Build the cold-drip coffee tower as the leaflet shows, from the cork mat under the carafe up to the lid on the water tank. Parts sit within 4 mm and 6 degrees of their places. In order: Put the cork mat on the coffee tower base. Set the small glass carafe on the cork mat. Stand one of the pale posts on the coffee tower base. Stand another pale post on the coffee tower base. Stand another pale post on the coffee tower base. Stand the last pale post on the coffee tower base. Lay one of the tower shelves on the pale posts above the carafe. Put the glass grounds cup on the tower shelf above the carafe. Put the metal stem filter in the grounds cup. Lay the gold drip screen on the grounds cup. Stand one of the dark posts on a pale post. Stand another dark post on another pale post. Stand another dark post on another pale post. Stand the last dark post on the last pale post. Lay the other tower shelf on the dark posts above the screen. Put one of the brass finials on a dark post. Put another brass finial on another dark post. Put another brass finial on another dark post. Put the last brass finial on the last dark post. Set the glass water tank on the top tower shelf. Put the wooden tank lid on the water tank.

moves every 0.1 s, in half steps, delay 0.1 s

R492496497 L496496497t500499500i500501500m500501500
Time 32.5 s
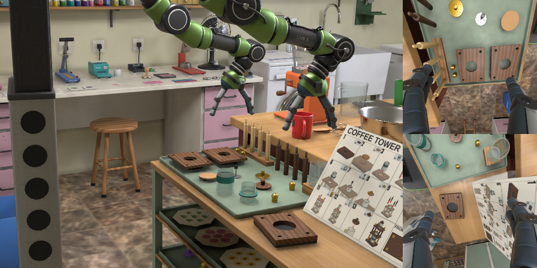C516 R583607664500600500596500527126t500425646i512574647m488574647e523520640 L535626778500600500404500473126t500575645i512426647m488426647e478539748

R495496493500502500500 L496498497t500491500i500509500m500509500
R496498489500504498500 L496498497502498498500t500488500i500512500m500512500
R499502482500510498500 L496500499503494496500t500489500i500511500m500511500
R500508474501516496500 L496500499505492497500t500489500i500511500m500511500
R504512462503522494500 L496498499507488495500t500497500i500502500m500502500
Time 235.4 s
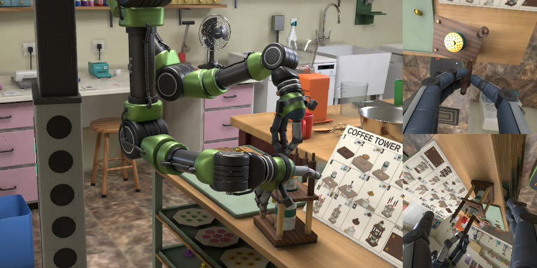C516 R553622569540562567416555499126t500425646i512574647m488574647e466600603 L558611613496600503543504410005t500508644i512489645m488484646e485579675

L496516499
L496508501
hold
hold
hold
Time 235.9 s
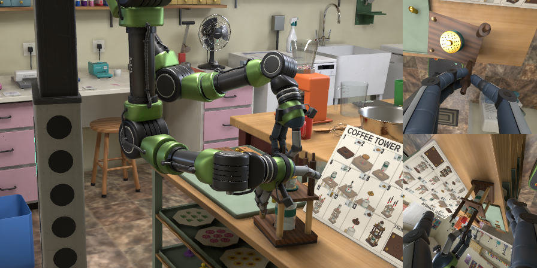C516 R553622569540562567416555499126t500425646i512574647m488574647e466600603 L557616612496600503543504410005t500508644i512489645m488484646e484580675

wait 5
L496500501
L496502499502500502500
L496504499
L498504498504500503500
L498504498
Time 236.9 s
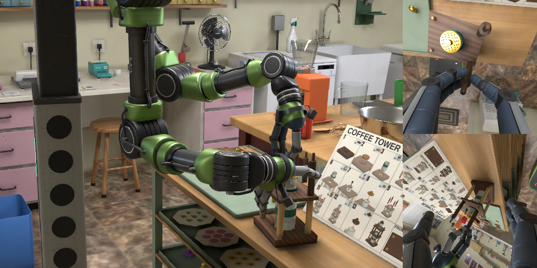C516 R553622569540562567416555499126t500425646i512574647m488574647e466600603 L557616612495600503543505410005t500508644i512489645m488484646e484580675

L500504498504500501500t500485493m500519491
L500504498
L500502498502500500500
L498504500
L496506501
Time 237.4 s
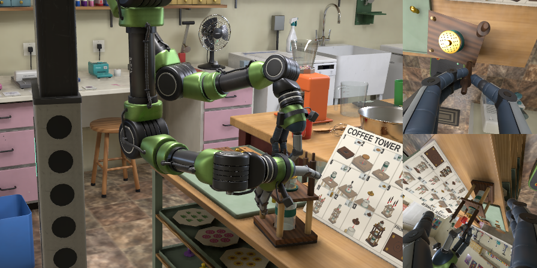C516 R553622569540562567416555499126t500425646i512574647m488574647e466600603 L558618611494600506543507410005t500509644i512489645m488484645e485579674

L496504501
hold
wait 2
L498496500
L496496499500500498500
L496496499
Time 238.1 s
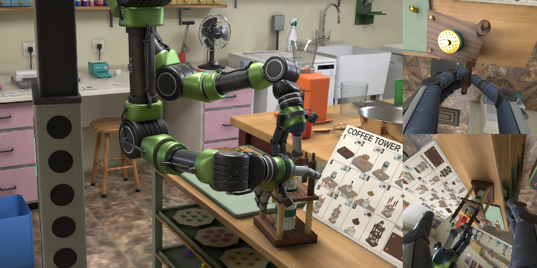C516 R553622569540562567416555499126t500425646i512574647m488574647e466600603 L558618611494600506543508410005t500509644i512489645m488484645e485579674

L496496501499500496500
L498494502
hold
hold
hold
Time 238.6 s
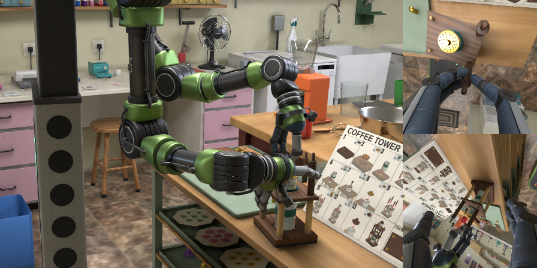C516 R553622569540562567416555499126t500425646i512574647m488574647e466600603 L558618611496600505543506410005t500509644i512489645m488484645e484579674

L500500500
L500502498
L500504498
L498506500
L498508502
L497510504
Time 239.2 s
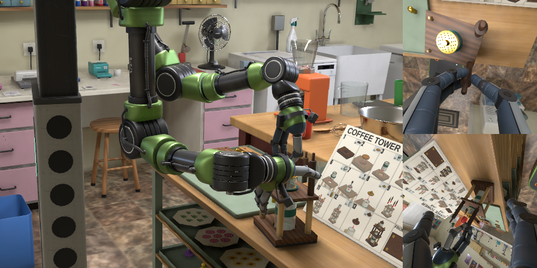C516 R553622569540562567416555499126t500425646i512574647m488574647e466600603 L558619611496600505543506410005t500509644i512489645m488484645e484579674

L497510504
L495510503
L496510501
L498510502
L498506502
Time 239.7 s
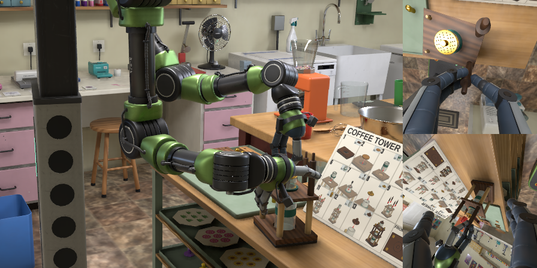C516 R553622569540562567416555499126t500425646i512574647m488574647e466600603 L558621611496600505543506410005t500509644i512489645m488484645e484579674

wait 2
L498500502t500493497i500505498m500510496
L498498502t500501500i500501500m500501500
Lt500501500i500499500m500499500
Lt500502500i500497500m500497500
Lt500503500i500496500m500497500
Lt500511500i500491500m500492500
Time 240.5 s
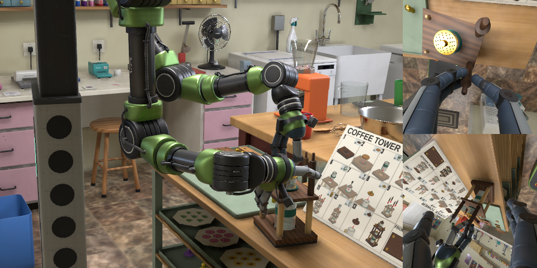C516 R553622569540562567416555499126t500425646i512574647m488574647e466600603 L558622611496600505543506410009t500511645i512488645m488482646e484579674

Lt500518501i500484501m500485501
Lt500515501i500488501m500489501
Lm500496501
L498496502t500503500m500502500
L498488502
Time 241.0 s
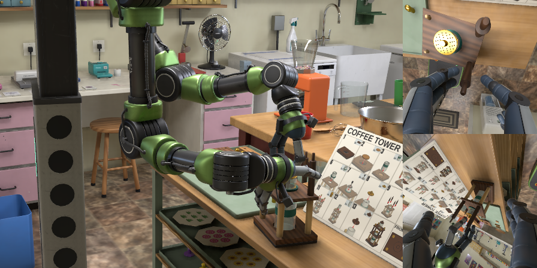C516 R553622569540562567416555499126t500425646i512574647m488574647e466600603 L558622611496600505543506410041t500529646i512473646m488469647e484579674

L496478501i500499500
L496464501
L496450501
L498432502
L497420508
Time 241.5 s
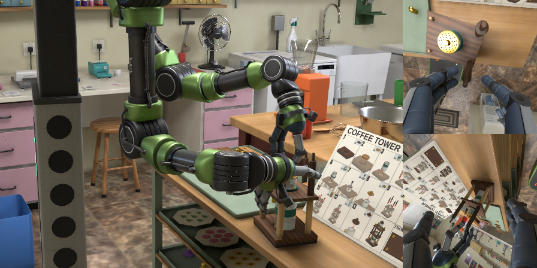C516 R553622569540562567416555499126t500425646i512574647m488574647e466600603 L558617611496600505543506410041t500530645i512472646m488471647e484579674

L495428532
L492446563
L489470591
L488484610
L487496617
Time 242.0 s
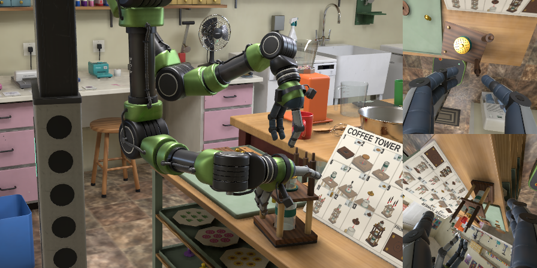C516 R553622569540562567416555499126t500425646i512574647m488574647e466600603 L557603619497600505543506410041t500530645i512472646m488471647e485580677

L490500622
L494502623
L499504621500498500500
L509510619500492500500
L518518616498486498500
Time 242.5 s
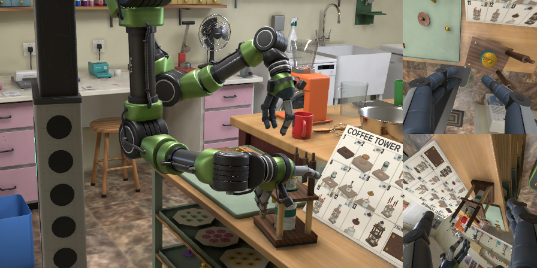C516 R553622569540562567416555499126t500425646i512574647m488574647e466600603 L556603645497600504543505410041t500530645i512472646m488471647e480587689

L525524618498480498500
L527528618498480498500
L530530616498480498500
L530532614498482498500
L532534615498482498500
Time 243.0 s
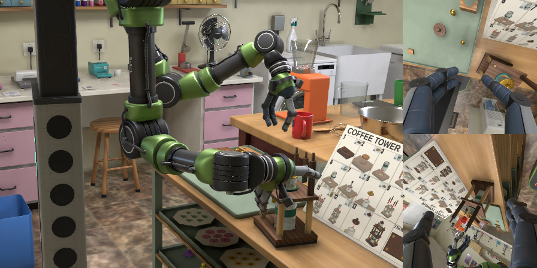C516 R553622569540562567416555499126t500425646i512574647m488574647e466600603 L561609671498600502554503416041t500530645i512472646m488471647e477590700

L536536617498482498500
L536536615499480496500
L537534611499478496500
L537534609499476496500
L539532608500474498500
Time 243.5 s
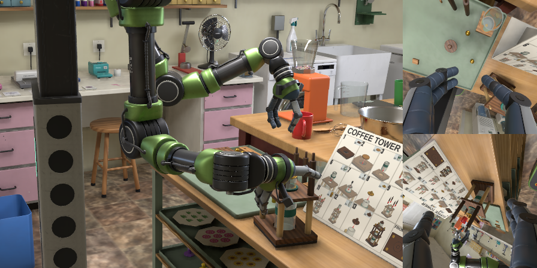C516 R553622569540562567416555499126t500425646i512574647m488574647e466600602 L570616696499600500566501425041t500530645i512472646m488471647e477590709

L543532608500470498500
L545532609500468498500
L547536607500468498500
L548538605500468498500
L545540598502466500500
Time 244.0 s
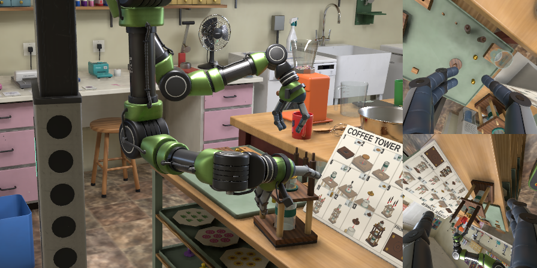C516 R553622569540562567416555499126t500425646i512574647m488574647e466600602 L579624719500600499581500441041t500530645i512472646m488471647e482588716

L540544590502468500500
L532554566502478498500
L522562542
L511564520
L503558509
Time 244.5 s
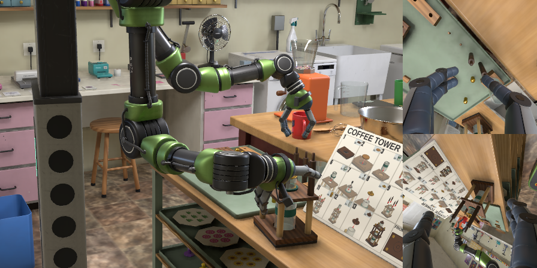C516 R553622570540562567416555499126t500425646i512574647m488574647e466600603 L588635737499600500591501458041t500530645i512472646m488471647e489583722

L499552504
L500550502
L502548500
L502548500
L502540500
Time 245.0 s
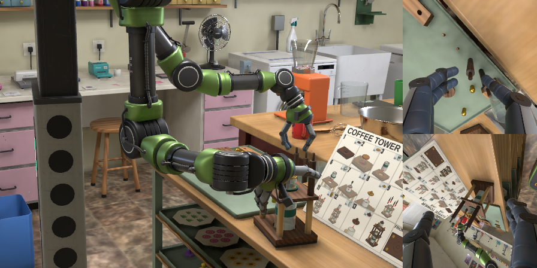C516 R553622570540562567416555499126t500425646i512574647m488574647e466600603 L589648738500600500591500458041t500530645i512472646m488471647e490581723

L500532502
L498518502
hold
hold
hold
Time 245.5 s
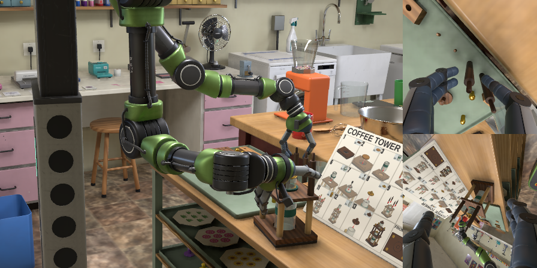C516 R553622570540562567416555499126t500425646i512574647m488574647e466600603 L590654738500600500591500458041t500530645i512472646m488471647e492580724

hold
hold
hold
L500498498
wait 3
Lt500496500i500504500m500504500
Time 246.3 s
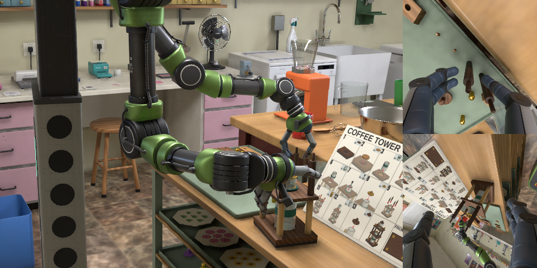C516 R553622570540562567416555499126t500425646i512574647m488574647e466600603 L590654738500600500591500458041t500530645i512472646m488471647e492580723

Lt500495500m500505500
Lt500495500i500504500m500505500
Lt500495500i500504500m500505500
Lt500495500i500504500m500505500
Lt500495500i500504500m500505500
Lt500495500i500504500m500505500
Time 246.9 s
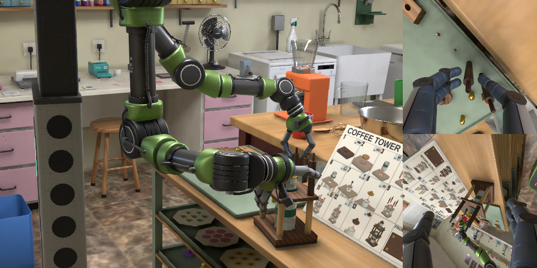C516 R553622570540562567416555499126t500425646i512574647m488574647e466600603 L590654738500600500591500458027t500522645i512478646m488478647e492580723

Lt500495500i500504500m500505500
Lt500495500i500504500m500505500
Lt500495500i500504500m500505500
Lt500495500i500504500m500505500
Lt500499500i500504500m500502500
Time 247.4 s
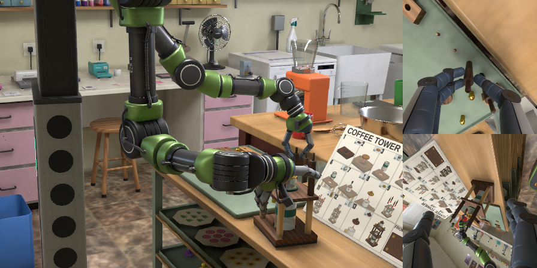C516 R553622570540562567416555499126t500425646i512574647m488574647e466600603 L590654738500600500591500458013t500515645i512483646m488485647e492580723

Lt500501500i500504501m500500499
Li500504500m500500499
Li500505500
Lt500491496i500505497m500506498
Lt500484493i500508496m500511496
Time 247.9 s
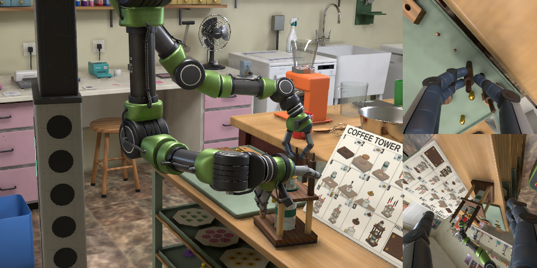C516 R553622570540562567416555499126t500425646i512574647m488574647e466600603 L590654738500600500591500458011t500515646i512488647m488486646e492580723

Lt500486494
Lt500486494i500509496m500512496
L498492502
L498486502
L498480500
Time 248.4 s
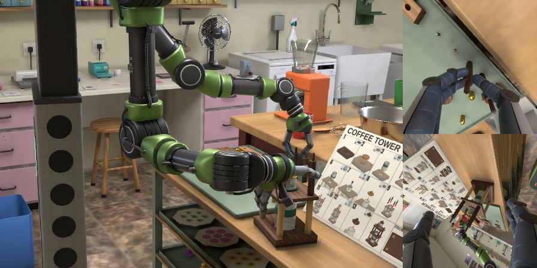C516 R553622570540562567416555499126t500425646i512574647m488574647e466600603 L590654738500600500591500458007t500512644i512489646m488487646e492580723

L496474499
L496462499
L492448497
L474436488500506500500
L452430472500514500500t500488495m500513495
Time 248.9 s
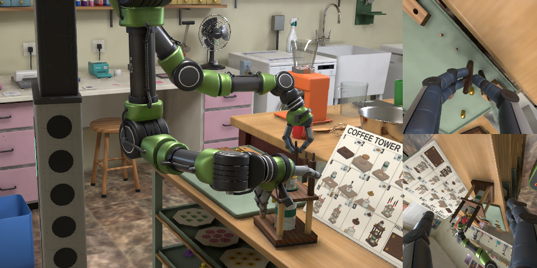C516 R553622570540562567416555499126t500425646i512574647m488574647e466600603 L590647738500600500591500458007t500511644i512489646m488487646e490582723

L434426455500518500500t500487494i500510496m500514494
L431426440498522502500t500485493i500511495m500516493
L439430425498524502500t500483492i500513495m500517493
L454436411500528502500t500482491i500513494m500518492
L468446398500528502500
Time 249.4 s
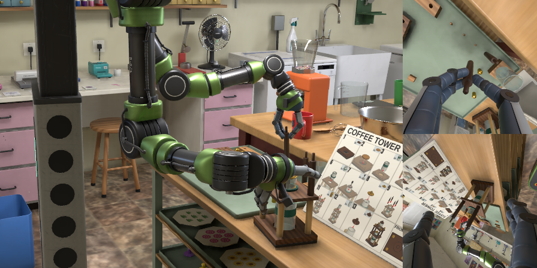C516 R552622570540562567416555499126t500425646i512574647m488574647e466600602 L578632728501600500585499447006t500511644i512490646m488487646e479589718

L476454387500526502500
L480456383500526502500
L480456385500526502500t500485494i500510496m500516493
L482454386498526500500t500484492i500511495m500518492
L482452386498526500500t500486494i500510496m500516493
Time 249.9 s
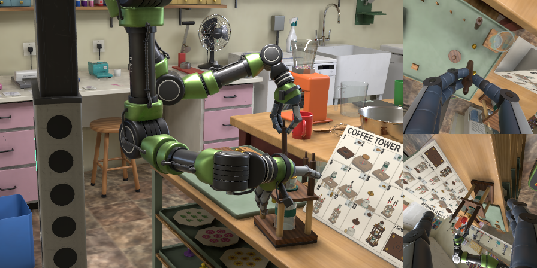C516 R553622569540562567416555499126t500425646i512574647m488574647e466600602 L572621704500600501572500431006t500511644i512490645m488487646e477591711

L484452386498526500500t500489495i500507497m500514494
L484454386500528502500
L486460384500526502500
L489470383502522502500
L493480381504520503500
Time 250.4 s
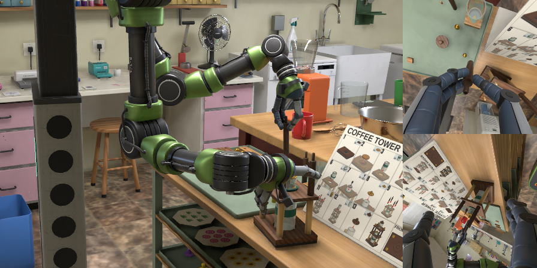C516 R553622569540562567416555499126t500425646i512574647m488574647e466600602 L569612679500600501557501418006t500512644i512490646m488487646e480589703

L495486380504518503500
L496492386504518503500
L496500398504516503500
L498512425
L502524452
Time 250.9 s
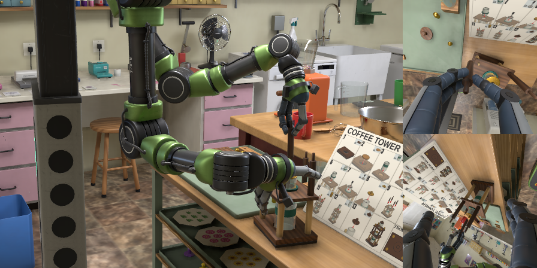C516 R553622569540562567416555499126t500425646i512574647m488574647e466600603 L569609653498600504545505411006t500512644i512490646m488487646e486584692

L502530478t500488495i500508497m500515493
L499528492500500500500t500489496m500514494
L496518499
hold
hold
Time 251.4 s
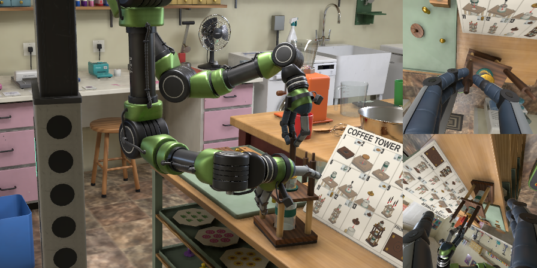C516 R553622570540562567416555499126t500425646i512574647m488574647e466600603 L569615647497600505543506410006t500512645i512490646m488487646e486583689

hold
hold
L499500504498500500500
L501504504
L501506506496500501500
L501504506
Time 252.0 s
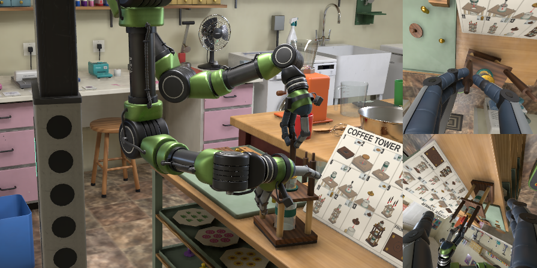C516 R553622569540562567416555499126t500425646i512574647m488574647e466600603 L569616647497600504543505410006t500512645i512490646m488487646e486583690

L501504504496500501500
L501504504i500507497m500515493
L500506502498500502500
L500506502
L498504502
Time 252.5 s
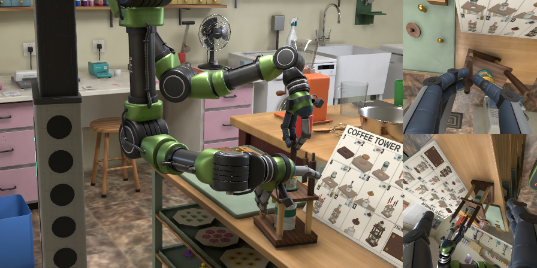C516 R553622569540562567416555499126t500425646i512574647m488574647e466600603 L570617647496600502543504410006t500512645i512490645m488487646e486583691

hold
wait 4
L498500500
hold
L496500499
hold
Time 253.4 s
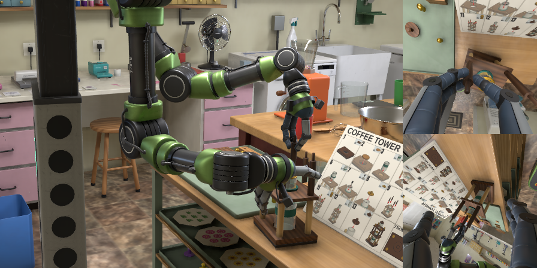C516 R553622569540562567416555499126t500425646i512574647m488574647e466600603 L570618647496600502543504410006t500512645i512490645m488487646e486583691

L496502501
L498504502
L496508501i500506498
L496510501
L498512502
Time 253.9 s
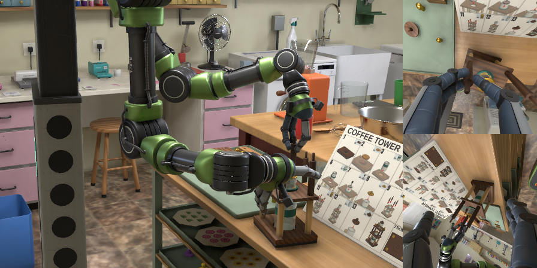C516 R553622569540562567416555499126t500425646i512574647m488574647e466600603 L570619647496600502543504410006t500512645i512490646m488487646e486583691

L500512502
L500510502
L498508500
L498504500
Lt500487495i500507498m500516493
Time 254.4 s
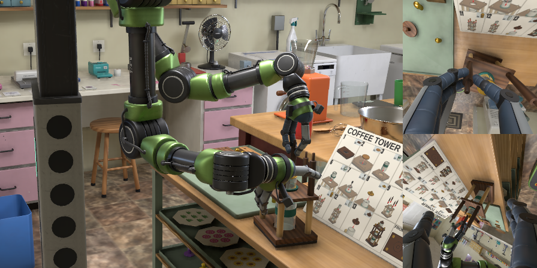C516 R553622569540562567416555499126t500425646i512574647m488574647e466600603 L570621647496600502543504410006t500512645i512490646m488488646e486584691

Lt500485494i500508497m500517492
Lt500483492i500510496m500519491
hold
Lt500487494i500508496m500515493
Lt500496498i500503499m500505498
Lt500501500i500499500m500499500
Lt500502500i500498500m500498500
Lt500503500i500496500m500497500
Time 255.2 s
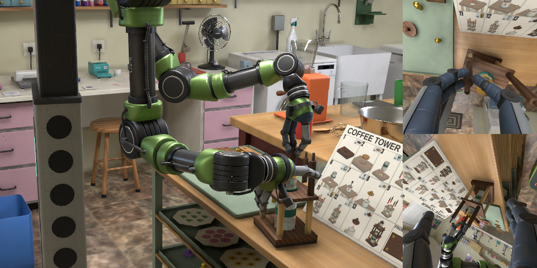C516 R553622569540562567416555499126t500425646i512574647m488574647e466600603 L570621647496600502543504410009t500513645i512489646m488486646e486584691

L498500502t500504500i500495500m500497500
Lt500513500i500485500m500487500
Lt500514501i500485501m500487501
Lm500491501
Lm500496500
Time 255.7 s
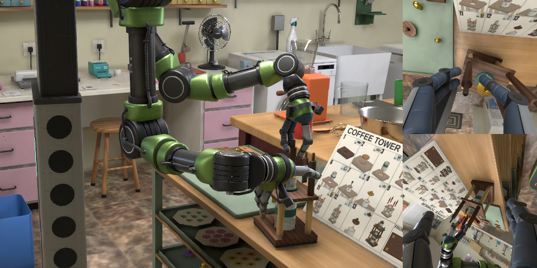C516 R553622569540562567416555499126t500425646i512574647m488574647e466600603 L570622647496600502543504410036t500527645i512475646m488474647e486584691

Lm500499500
hold
L496492501
L496482501
L496466501
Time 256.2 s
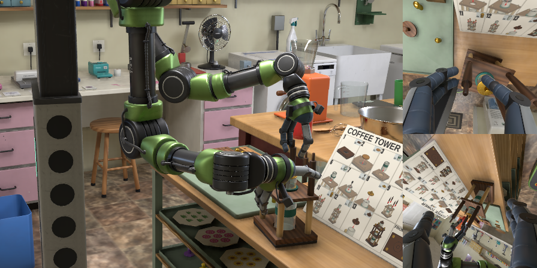C516 R553622569540562567416555499126t500425646i512574647m488574647e466600603 L570621647496600502543504410041t500530646i512472647m488472647e486584691

L496452501
L497434504
L498426510
L497432532
L490450559
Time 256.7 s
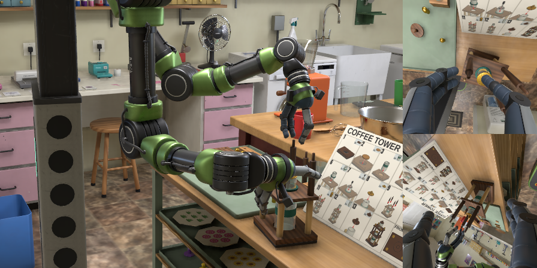C516 R553622569540562567416555499126t500425646i512574647m488574647e466600603 L570609648496600502543503410041t500530646i512472647m488472647e488582690

L487478591
L486500609500498500500
L491516616500490498500
L494526614500482498500
L498536613500474498500
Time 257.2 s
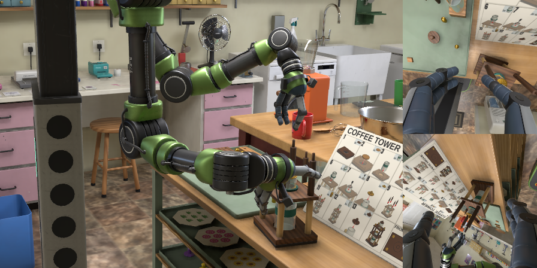C516 R553622570540562567416555499126t500425646i512574647m488574647e466600603 L568607668497600501546503411041t500530646i512472647m488472647e486585698

L502540614498472498500
L510540615499472496500
L518536616499472496500
L530536612501470496500
L542538606501468496500
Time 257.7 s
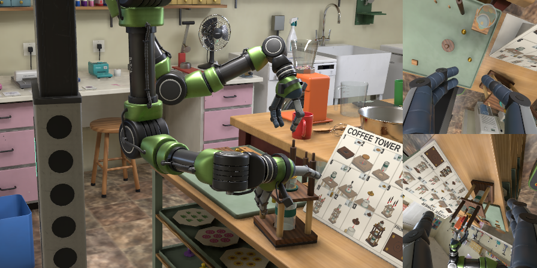C516 R553622569540562567416555499126t500425646i512574647m488574647e466600602 L571615693499600500563501422041t500530646i512472647m488472647e480589707

L551542599500464498500
L558544594500462498500
L570544590502460498500
L579544586502462498500
L579544578502464498500
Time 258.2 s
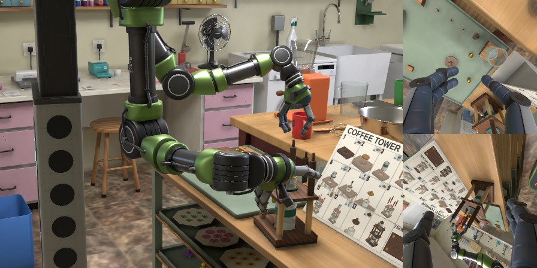C516 R553622569540562567416555499126t500425646i512574647m488574647e466600602 L582624712499600499580500440041t500530646i512472647m488472647e484587714

L566546567500468498500
L545556550500478498500
L525564532
L512564514
L503558505
